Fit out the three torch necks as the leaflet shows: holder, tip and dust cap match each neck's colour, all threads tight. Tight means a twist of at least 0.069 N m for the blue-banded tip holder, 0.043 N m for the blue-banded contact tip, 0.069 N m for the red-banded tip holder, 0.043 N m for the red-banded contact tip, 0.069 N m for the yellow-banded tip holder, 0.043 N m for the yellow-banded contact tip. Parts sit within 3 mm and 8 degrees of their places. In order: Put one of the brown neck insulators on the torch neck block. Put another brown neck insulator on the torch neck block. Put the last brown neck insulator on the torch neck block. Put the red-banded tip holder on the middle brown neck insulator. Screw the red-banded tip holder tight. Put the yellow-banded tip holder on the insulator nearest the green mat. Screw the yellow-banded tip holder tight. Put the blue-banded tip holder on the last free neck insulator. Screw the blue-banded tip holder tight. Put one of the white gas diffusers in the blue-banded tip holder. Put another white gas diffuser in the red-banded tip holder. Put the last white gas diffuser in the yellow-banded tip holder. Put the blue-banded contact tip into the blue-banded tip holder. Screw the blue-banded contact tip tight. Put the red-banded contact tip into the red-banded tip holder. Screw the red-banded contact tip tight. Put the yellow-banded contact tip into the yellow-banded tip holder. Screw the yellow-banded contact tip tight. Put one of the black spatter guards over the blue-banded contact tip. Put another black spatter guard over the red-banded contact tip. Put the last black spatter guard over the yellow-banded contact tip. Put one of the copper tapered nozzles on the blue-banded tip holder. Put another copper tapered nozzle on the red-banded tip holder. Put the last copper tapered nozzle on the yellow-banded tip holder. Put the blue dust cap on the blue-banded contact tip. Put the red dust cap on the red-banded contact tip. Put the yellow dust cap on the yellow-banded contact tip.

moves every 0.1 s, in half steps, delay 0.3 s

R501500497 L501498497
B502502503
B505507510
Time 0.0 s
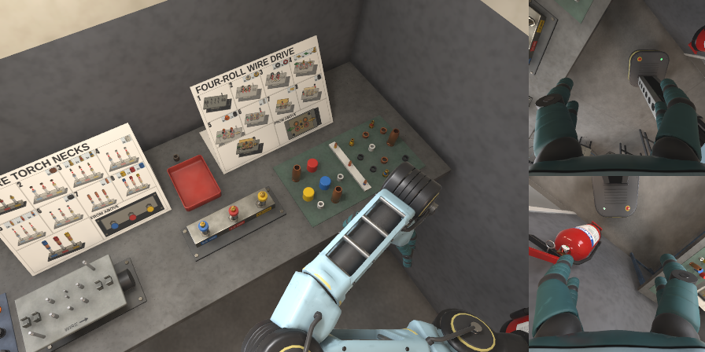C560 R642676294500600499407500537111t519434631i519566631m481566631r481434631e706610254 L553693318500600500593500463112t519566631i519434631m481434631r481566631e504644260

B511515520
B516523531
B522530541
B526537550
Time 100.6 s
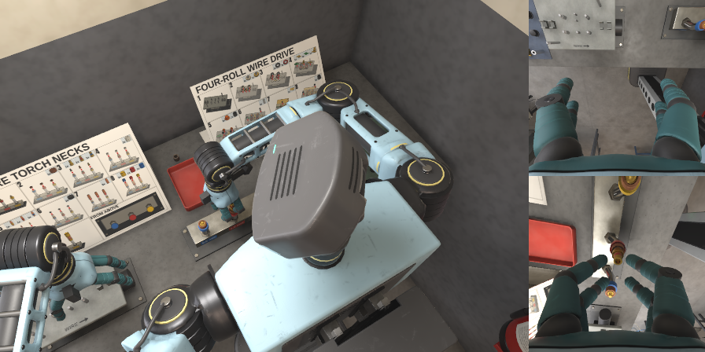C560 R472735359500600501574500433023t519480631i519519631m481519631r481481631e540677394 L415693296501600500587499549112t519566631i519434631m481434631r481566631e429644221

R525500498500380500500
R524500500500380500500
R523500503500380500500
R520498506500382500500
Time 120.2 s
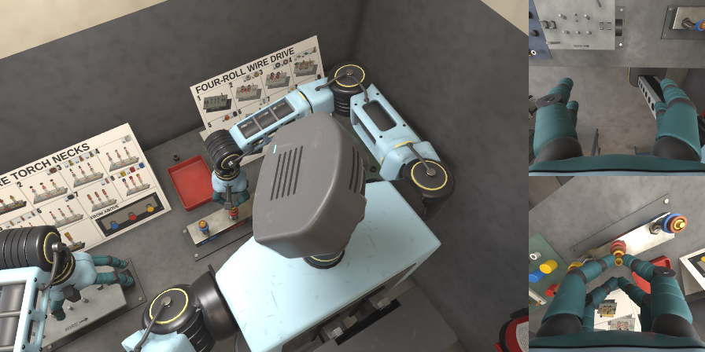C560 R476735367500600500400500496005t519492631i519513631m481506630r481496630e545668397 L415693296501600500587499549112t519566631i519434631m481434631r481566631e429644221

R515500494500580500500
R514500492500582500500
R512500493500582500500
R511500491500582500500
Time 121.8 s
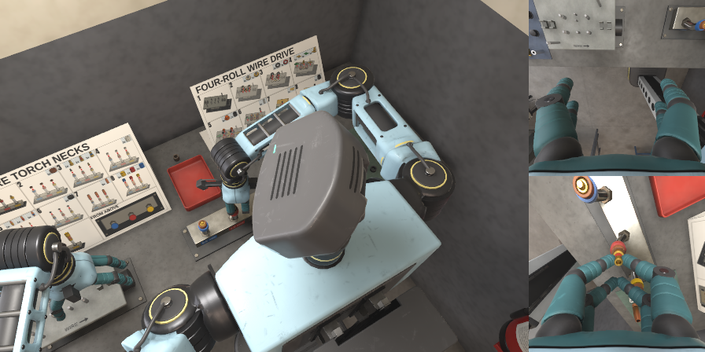C560 R480735361500600500513500599005t518492631i519513631m481506630r481496630e546670397 L415693296501600500587499549112t519566631i519434631m481434631r481566631e429643221

R494500487500580500500
R494500487500582500500
R493500490500582500500
R492500491500582500500
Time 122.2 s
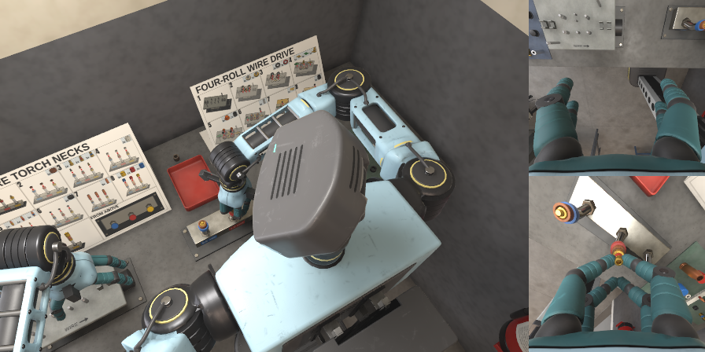C560 R479735359500600500555500583005t518492631i519513631m481506630r481496630e545672397 L415693296501600500587499549112t519566631i519434631m481434631r481566631e429643221

R490500491500582500500
R490500493501580502500
R490500493501580502500
R489500496501580502500
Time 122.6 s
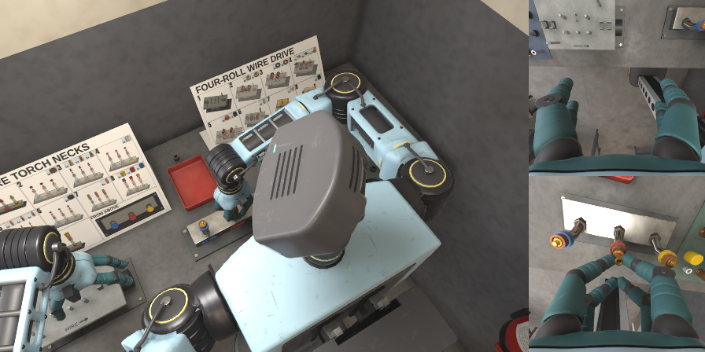C560 R477736358500600500583500555005t519492631i519513631m481506630r481496630e543673396 L415693296501600500587499549112t519566631i519434631m481434631r481566631e429643221

R488500499500582500500
R488500499500582500500
R489500500500582500500
R488500503500582500500
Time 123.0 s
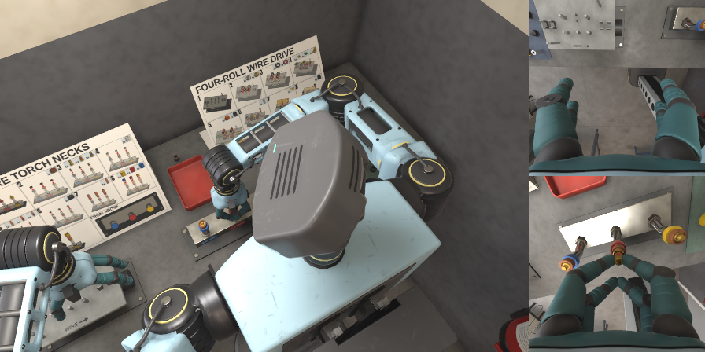C560 R475736357500600501600500507005t519492631i519513631m481506630r481496630e542675395 L415693296501600500587499549112t519566631i519434631m481434631r481566631e429643221

R488500503500582500500
R491500504501580502500
R492500506501580502500
R492500508501580502500
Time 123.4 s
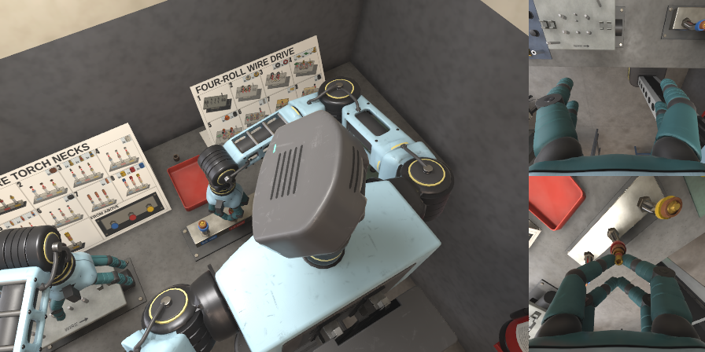C560 R473736358501600501595500468005t519492631i519513631m481506630r481496630e540676394 L415693296501600500587499549112t519566631i519434631m481434631r481566631e429643221

R492500508500582500500
R493500510500582500500
R496500511500582500500
R499500512501582502500
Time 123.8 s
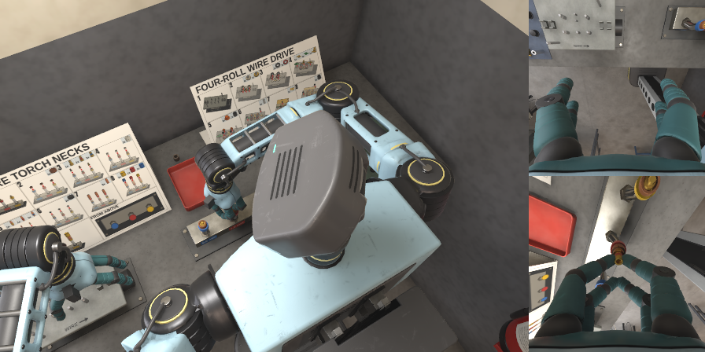C560 R472736359500600501571500430005t519492631i519513631m481506630r481496630e540678393 L415693296501600500587499549112t519566631i519434631m481434631r481566631e429643221

R501500513501582502500
R501500513501582502500
R503500512500582500500
R503500512500580500500
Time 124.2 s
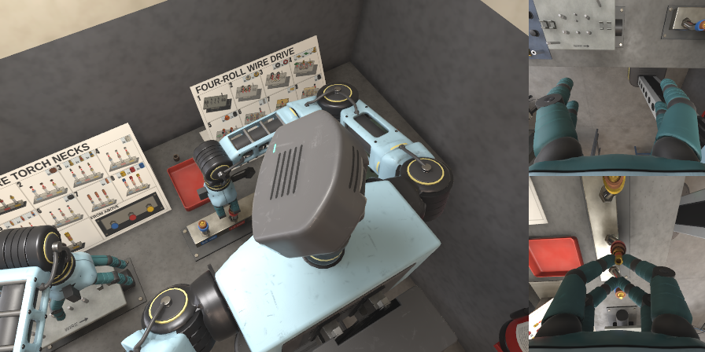C560 R471736361500600501527501404004t519492631i519513631m481506630r481496630e540679393 L415693296501600500587499549112t519566631i519434631m481434631r481566631e429643221

R505500511500582500500
R505500511500582500500
R507500510500582500500
R508500509500582500500
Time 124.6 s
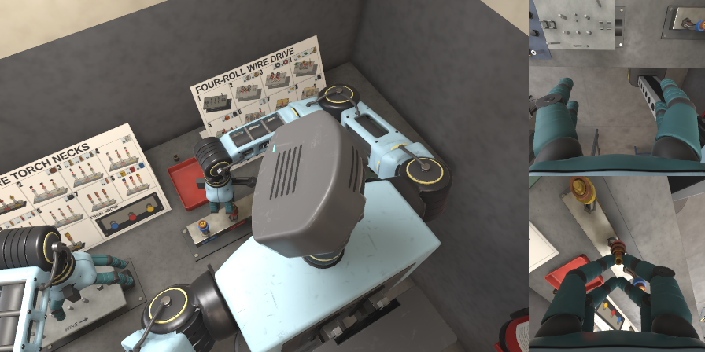C560 R471736363501600500482501402004t519492631i519513631m481506630r481496630e541681393 L415693296501600500587499549112t519566631i519434631m481434631r481566631e429643221

R510500507501576502500
R509500505501556502500
hold
hold
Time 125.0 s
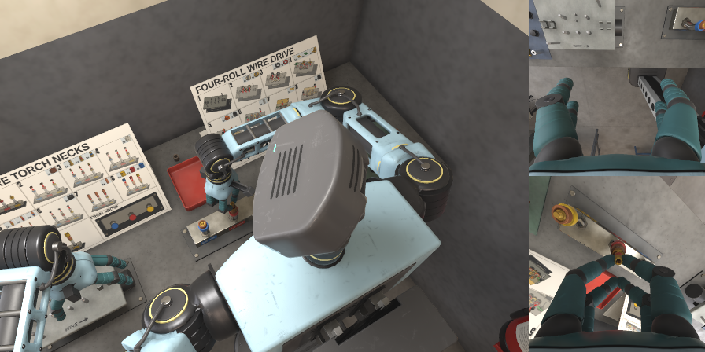C560 R472736365501600500446501416004t518492631i519513631m481506630r481496630e542682393 L415693296501600500587499549112t519566631i519434631m481434631r481566631e429643221

hold
hold
R501500497500500500500
hold
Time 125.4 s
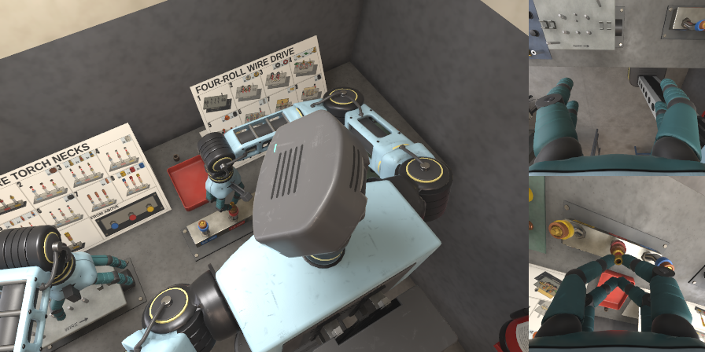C560 R472736366501600500435501424004t518492631i519513631m481506630r481496630e543683393 L415693296501600500587499549112t519566631i519434631m481434631r481566631e429643221

hold
R502498499
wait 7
Rt500509497i499486494m500488494r500513494
Rt500503499i500496498m500496498r500504498
Rt500499500i500501500m500501500r500499500
Rt500497500i500504500m500503500r500496500
Rt500495500i500505500m500506500r500493500
Rt500489499i500511500m500510500r500488500
Rt500491499i500506500m500510500r500489500
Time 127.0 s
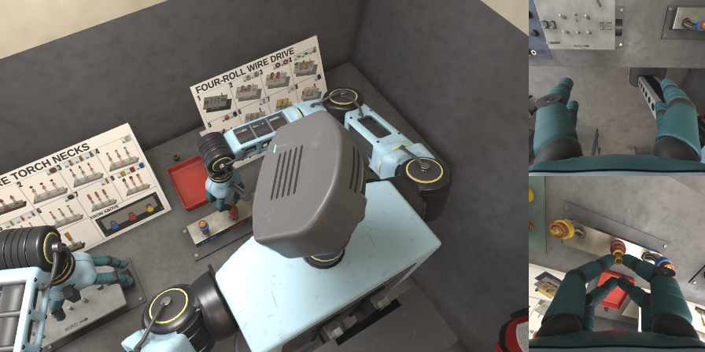C560 R472736366501600500435501424007t518490631i519514631m481508631r481494631e543683393 L415693296501600500587499549112t519566631i519434631m481434631r481566631e429643221

Rt500495500i500501500
hold
Rr500498500
hold
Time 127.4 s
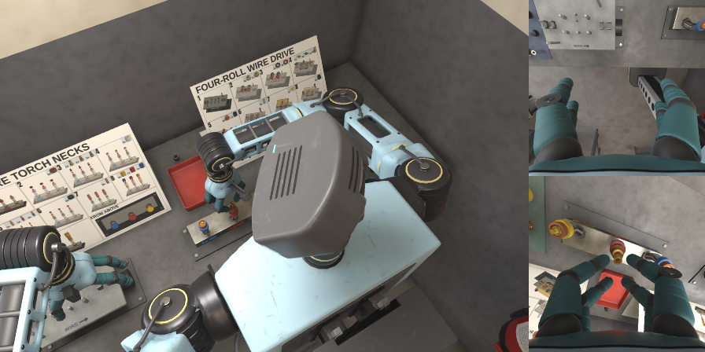C560 R472736366501600500435501424025t519481631i519522631m481517631r481483631e543683393 L415693296501600500587499549112t519566631i519434631m481434631r481566631e429643221

hold
R501500497500482500500
R499500494500462500500
R497500488500432500500
R495500485500410500500
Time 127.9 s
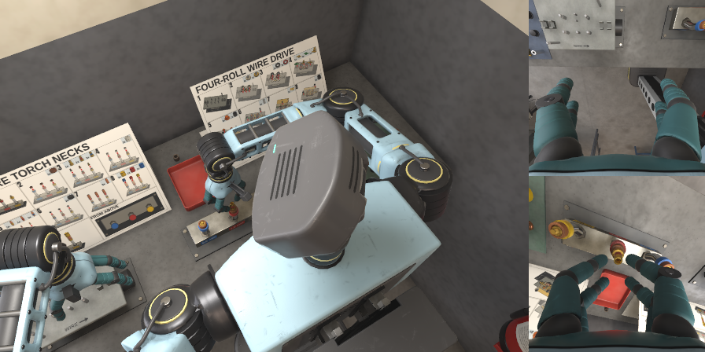C560 R472736366501600500435501424023t518481631i519520631m481519631r481481631e543683393 L415693296501600500587499549112t519566631i519434631m481434631r481566631e429643221

R494500481500394500500
R496500480500388500500
R499498478500386500500
R504498479500384500500
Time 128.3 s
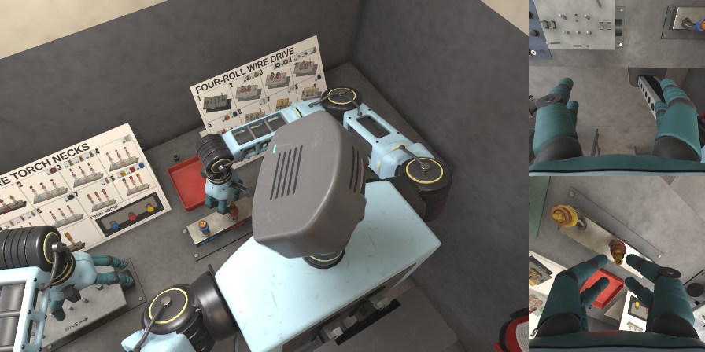C560 R471736364501600500467501406022t518481631i519519631m481519631r481481631e541681393 L415693296501600500587499549112t519566631i519434631m481434631r481566631e429643221

R506498480500384500500
R510498483500384500500
R512500484500386500500
R515500485500386500500
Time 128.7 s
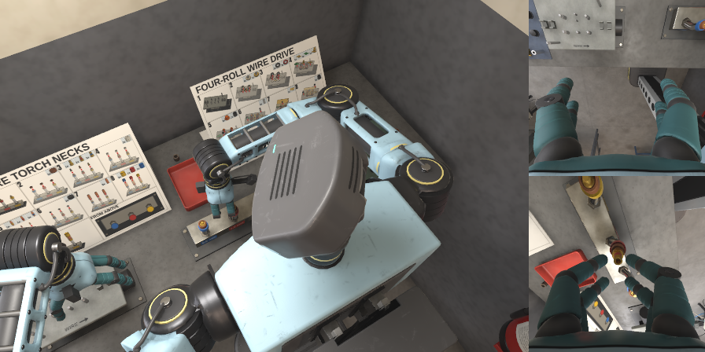C560 R470736361500600501537501407022t518481631i519519631m481519631r481481631e540679393 L415693296501600500587499549112t519566631i519434631m481434631r481566631e429643221

R518500486500386500500
R519500489500386500500
R522500490499384498500
R522500495499384498500
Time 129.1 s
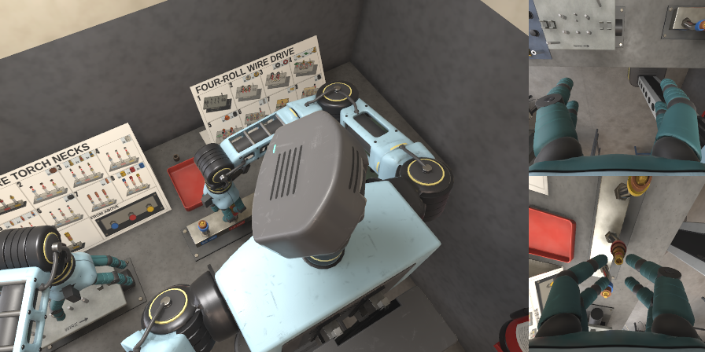C560 R472736358500600501581501441022t518481631i519519631m481519631r481481631e540677393 L415693296501600500587499549112t519566631i519434631m481434631r481566631e429643221

R523500497499384498500
R522500501500386500500
R523500503498386501500
R522498506500386500500
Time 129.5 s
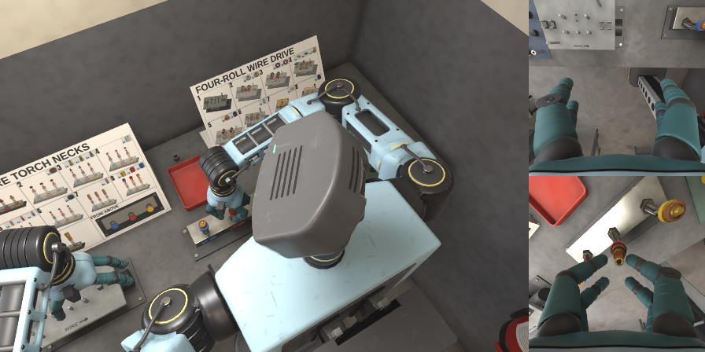C560 R475736357500600501600500502022t518481631i519519631m481519631r481481631e541675395 L415693296501600500587499549112t519566631i519434631m481434631r481566631e429643221

R519498509500386500500
R518498512500384500500
R515498515499384498500
R514498518499384498500
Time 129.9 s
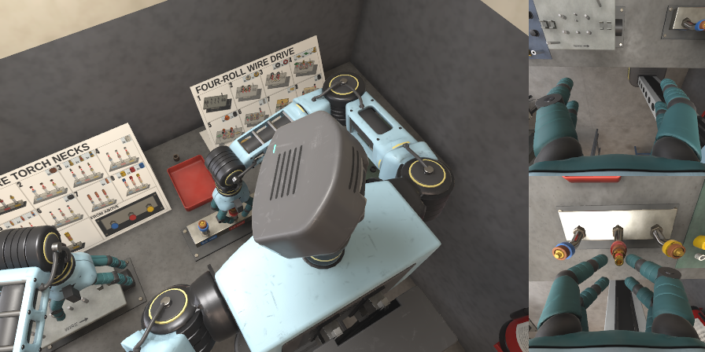C560 R478736358500600501574500567022t518481631i519519631m481519631r481481631e544673396 L415693296501600500587499549112t519566631i519434631m481434631r481566631e429643221

R510498517500386500500
R508498518500386500500
R504498518500386500500
R499498518500384500500
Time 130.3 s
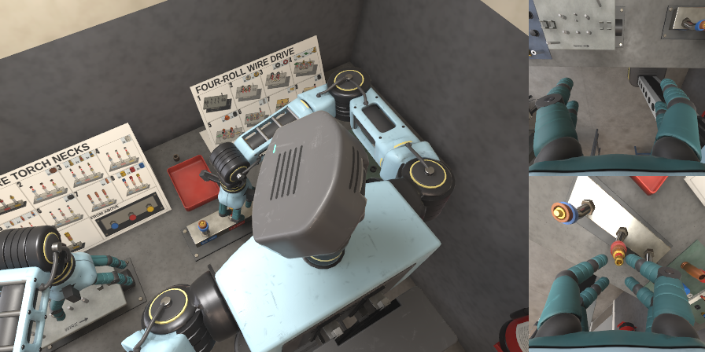C560 R480736360500600500527500596022t518481631i519519631m481519631r481481631e546671397 L415693296501600500587499549112t519566631i519434631m481434631r481566631e429643221

R495498518500384500500
R492498517500384500500
R491500515500386500500
R490500513500386500500
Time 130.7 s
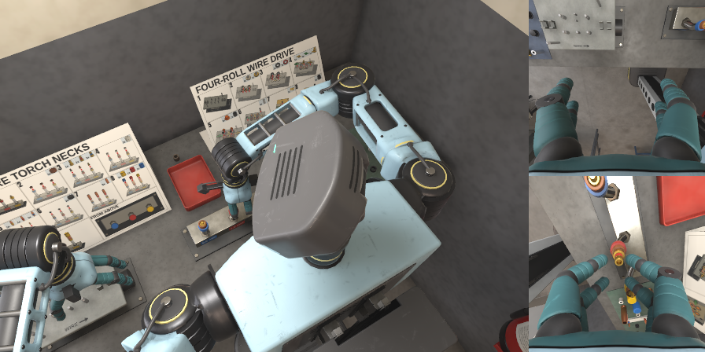C560 R480736363500600500464500593022t518481631i519519631m481519631r481481631e547669398 L415693296501600500587499549112t519566631i519434631m481434631r481566631e429643221

R490500511500386500500
R487500510500388500500
R487498506500402500500
R490498502500422500500
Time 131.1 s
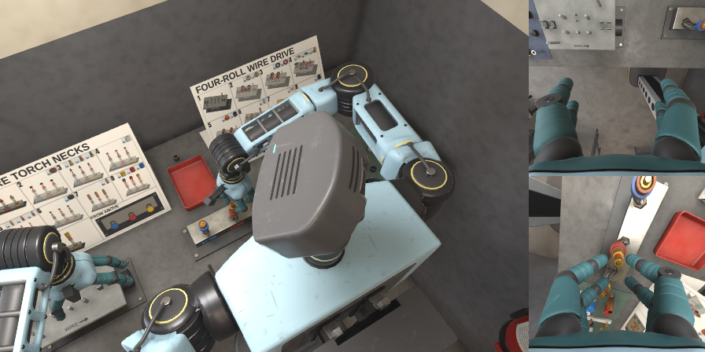C560 R478736365500600500415500553022t518481631i519519631m481519631r481481631e547668398 L415693296501600500587499549112t519566631i519434631m481434631r481566631e429643221

R496498500500452500500
hold
R503500501500492500500
hold
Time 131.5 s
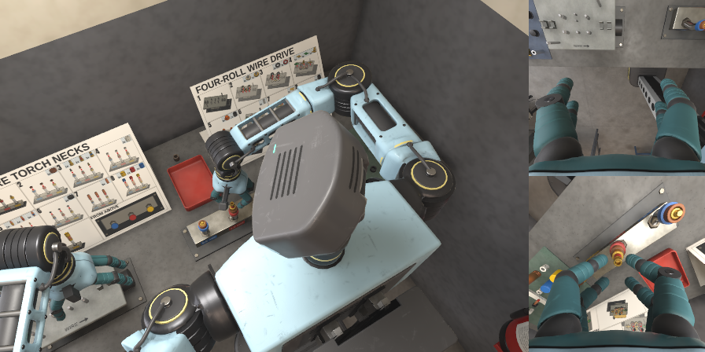C560 R476736366501600500400501501022t518481631i519519631m481519631r481481631e545668397 L415693296501600500587499549112t519566631i519434631m481434631r481566631e429643221

hold
R502498499
R502498499
hold
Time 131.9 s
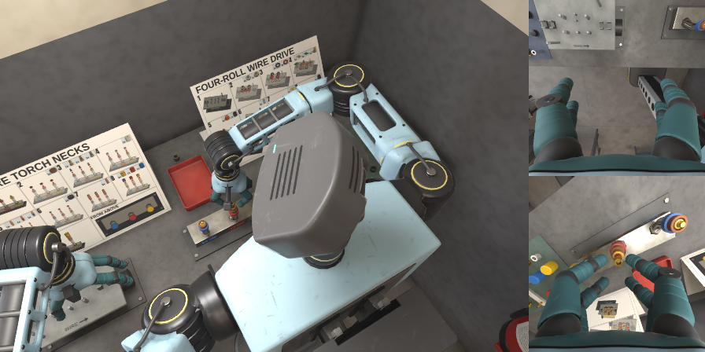C560 R476736367501600500400501497022t518481631i519519631m481519631r481481631e545668397 L415693296501600500587499549112t519566631i519434631m481434631r481566631e429643221

R503500501
Rt500505500i500495500m500496500r500504500
hold
Rt500506500i500495500m500496500r500504500
Rt500506500i500495500m500496500r500504500
Rt500506500i500495500m500496500r500504500
Rt500506500i500498500m500496500r500504500
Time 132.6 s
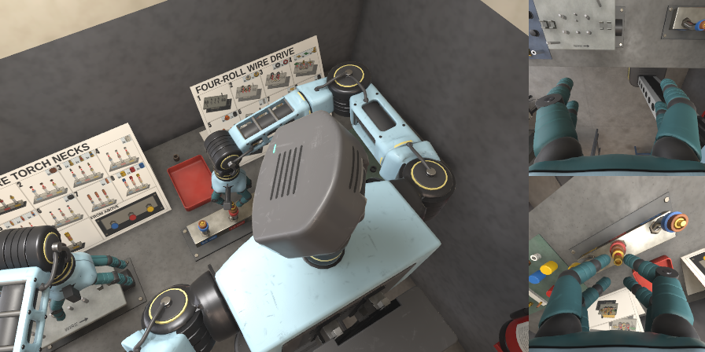C560 R476736367501600500400501497013t518485631i519515631m481516631r481484631e545668397 L415693296501600500587499549112t519566631i519434631m481434631r481566631e429643221

Rt500501499i500500499m500496500r500504500
Rt500500499i500500499m500496500r500504500
Rm500496500r500504500
Rm500496500r500504500
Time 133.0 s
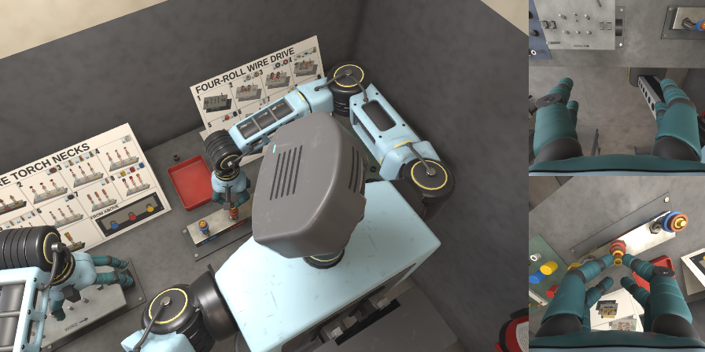C560 R476736367501600500400501497008t518490631i519514631m481511631r481489631e545668397 L415693296501600500587499549112t519566631i519434631m481434631r481566631e429643221

Rm500496500r500504500
Rm500496500r500504500
Rt500506497i500490496m500492496r500509496
Rt500513494i500480491m500482490r500518490
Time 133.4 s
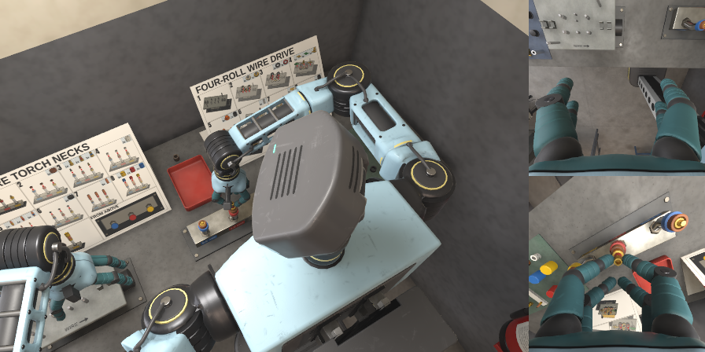C560 R476736367501600500400501497009t518489631i519514631m481507631r481493631e545668397 L415693296501600500587499549112t519566631i519434631m481434631r481566631e429643221

Rt500518491i500472485m500474483r500526483
Rr500524484
Rr500524484
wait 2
R504498498500510500500
R505498498500522500500
R507498497500532500500
R507498497500536500500
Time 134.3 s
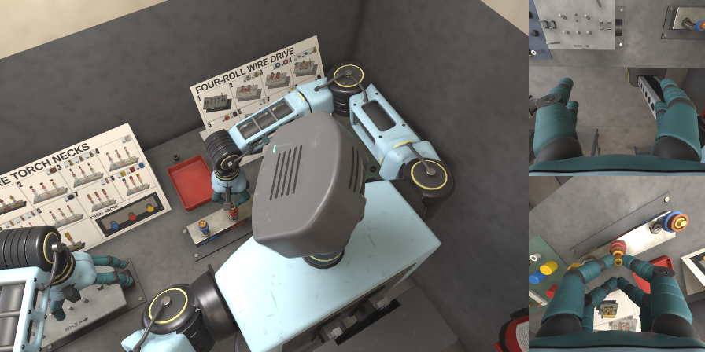C560 R476736367501600500400501498004t518491630i519512630m481505630r481495630e545668397 L415693296501600500587499549112t519566631i519434631m481434631r481566631e429643221

R509498496500538500500
R509498496501538502500
R509498496501538502500
R507498497500538500500
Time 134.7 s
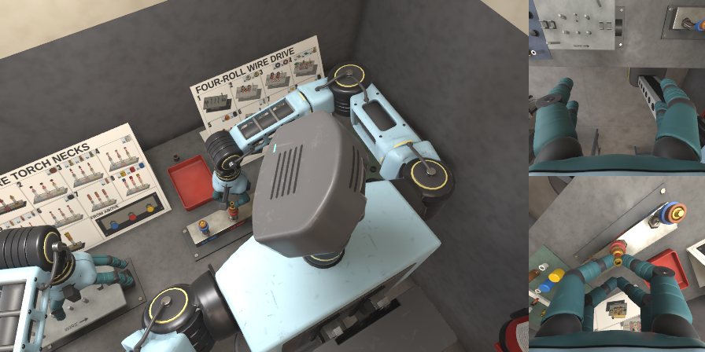C560 R477736367501600500401501516004t518491630i519512630m481505630r481495630e545668397 L415693296501600500587499549112t519566631i519434631m481434631r481566631e429643221

R507498497500538500500
R507500497500538500500
R507500495500538500500
R507498495500536500500
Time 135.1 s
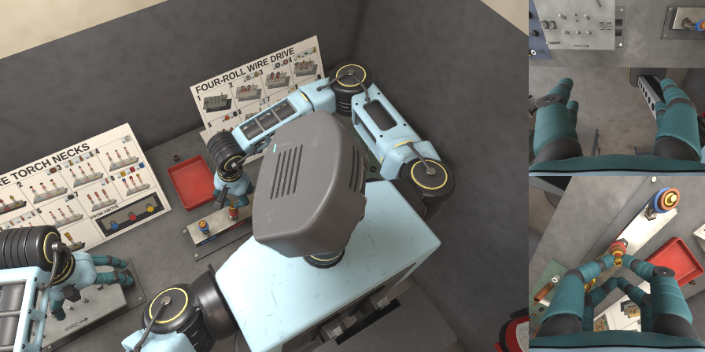C560 R478736366501600500407501537004t518491630i519512630m481505630r481495630e546668397 L415693296501600500587499549112t519566631i519434631m481434631r481566631e429643221

R507498495500536500500
R507498495500538500500
R507498495498538501500
R506498493499538503500
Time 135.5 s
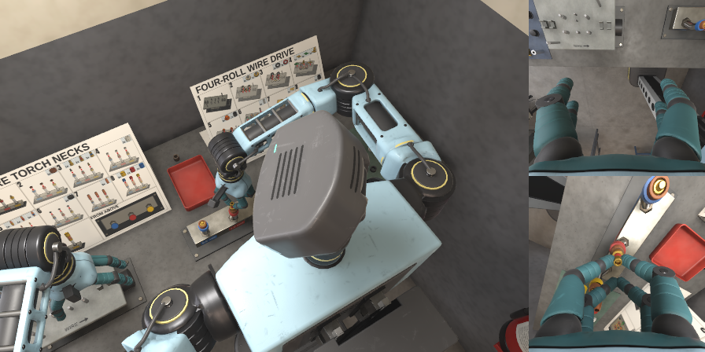C560 R479736366501600500418501557004t518491630i519512630m481505630r481495630e547669397 L415693296501600500587499549112t519566631i519434631m481434631r481566631e429643221

R506498493501538502500
R504498494500538500500
R504498494500536500500
R504498494500536500500
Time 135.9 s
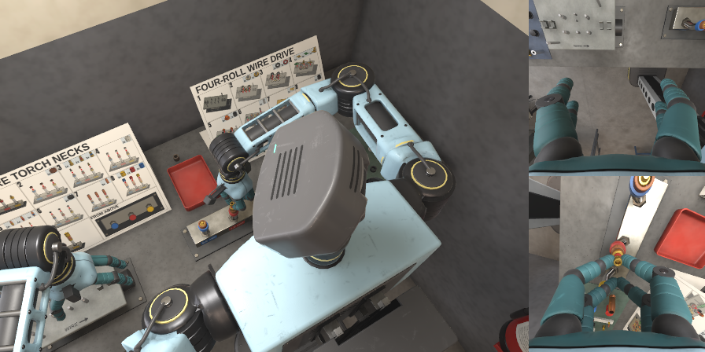C560 R479736365500600500430500572004t518491630i519512630m481505630r481495630e547669398 L415693296501600500587499549112t519566631i519434631m481434631r481566631e429643221

R504500494500536500500
R504500494500538500500
R504498494500538500500
R502498495501536502500
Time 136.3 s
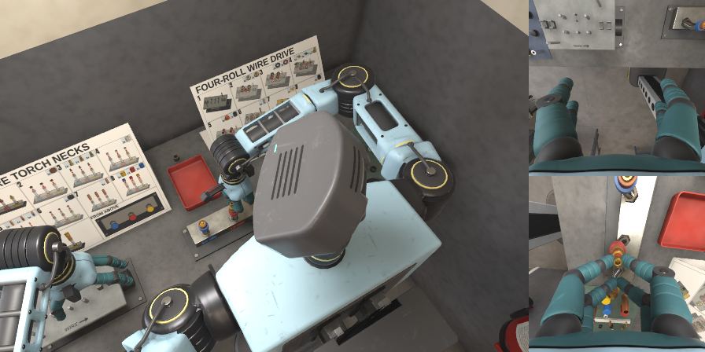C560 R480736364500600500446500584004t518491630i519512630m481505630r481495630e547670398 L415693296501600500587499549112t519566631i519434631m481434631r481566631e429643221

R502498495501526502500
R501498497
hold
hold
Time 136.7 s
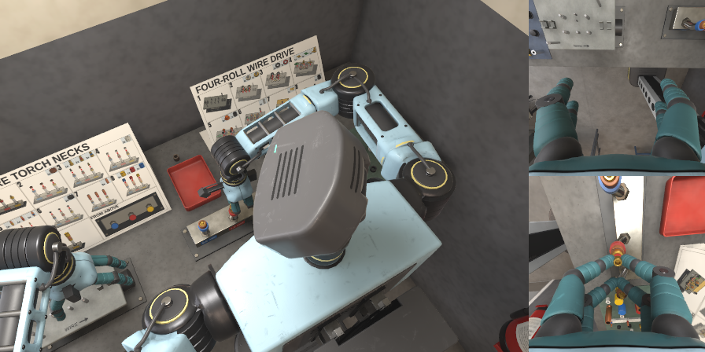C560 R480736363500600500465500594004t518491630i519512630m481505630r481495630e547670398 L415693296501600500587499549112t519566631i519434631m481434631r481566631e429643221

hold
R500498496500524500500t501516492i499475486m500477485r500523485
R501498493500548500500t501515493i499476487m500478486r500522486
R501498488500568500500m500478487r500521487
R501498487500576500500i499477488m500479487
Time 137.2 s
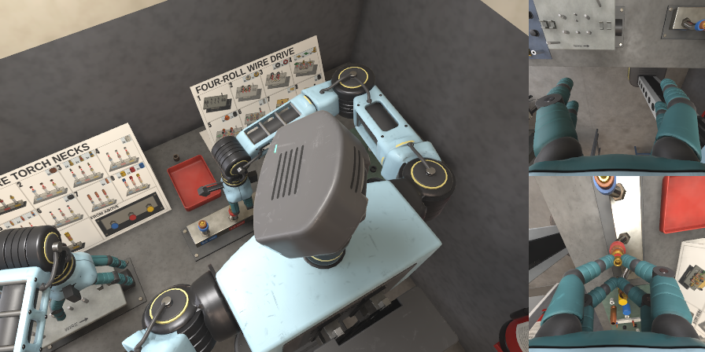C560 R480736363500600500468500595004t518491630i519512630m481505630r481495630e547670398 L415693296501600500587499549112t519566631i519434631m481434631r481566631e429643221

R499498487500578500500t500514493
R499500487501578502500
R497498488501578502500
R495496489501578502500
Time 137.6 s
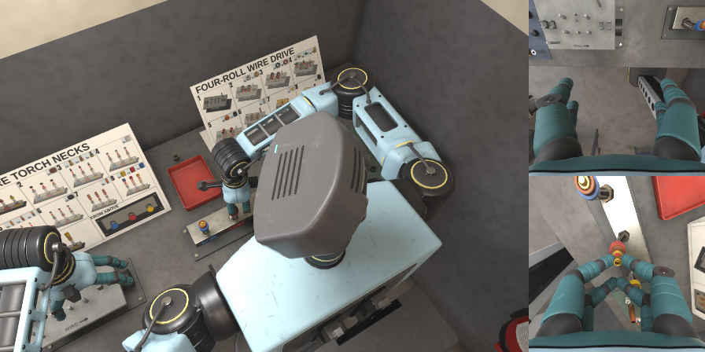C560 R480736361500600500501500600004t519491630i519512630m481505630r481495630e547671397 L415693296501600500587499549112t519566631i519434631m481434631r481566631e429643221

R493496490500578500500
R492496491500578500500
R492496491500578500500i499478489m500480488r500520488
R490498491501578502500
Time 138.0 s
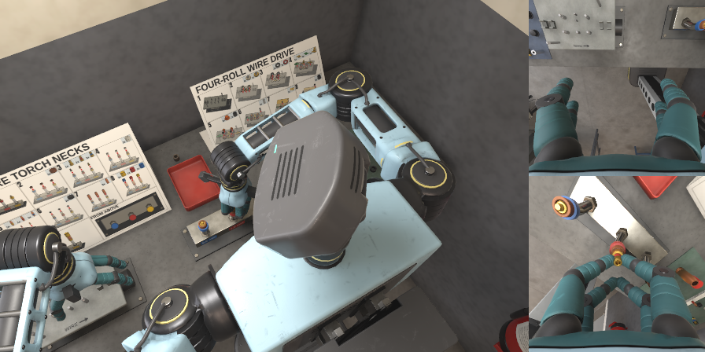C560 R480736359500600500543500590004t518491630i519512630m481505630r481495630e546673397 L415693296501600500587499549112t519566631i519434631m481434631r481566631e429643221

R490498491501578502500e487500495
R489498494501578502500
R488498497501578502500
R488496497500578500500
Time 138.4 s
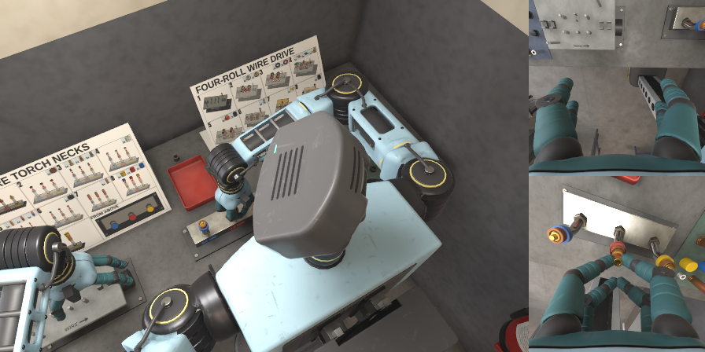C560 R478736358500600500577500564004t518491630i519512630m481505630r481495630e544674396 L415693296501600500587499549112t519566631i519434631m481434631r481566631e429643221

R487496499500578500500
R487498501502578499500
R487498501503578501500t500513494i499477488
R488498503503578501500
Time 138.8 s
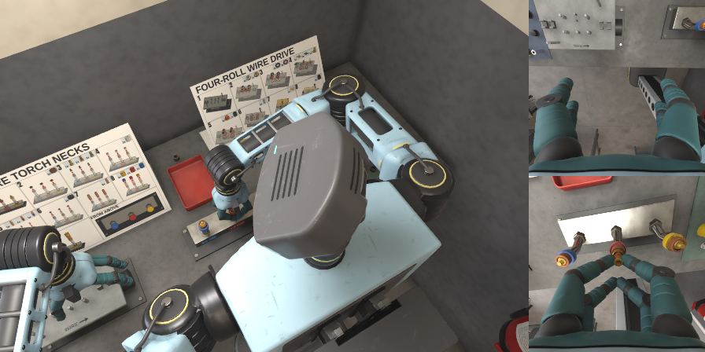C560 R476736357500600500597500525005t518491630i519512631m481505630r481495630e542675395 L415693296501600500587499549112t519566631i519434631m481434631r481566631e429644221

R487496506501578502500
R487496506501578502500
R488496507501578502500
R489498509500578500500
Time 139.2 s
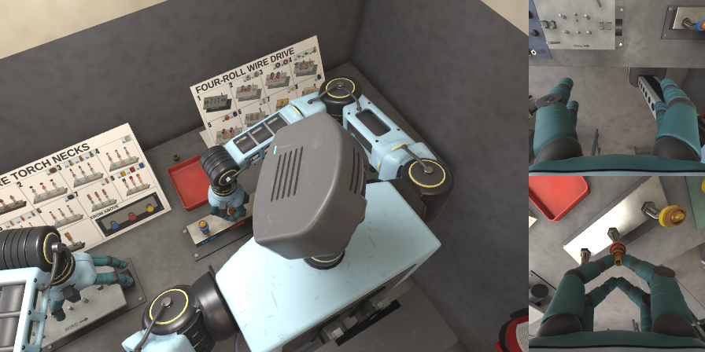C560 R474736357500600501598500482004t518492630i519513631m481505630r481495630e541676394 L415693296501600500587499549112t519566631i519434631m481434631r481566631e429644221

R491498510500578500500
R492498512500578500500
R494498511503578501500
R497498512503578501500
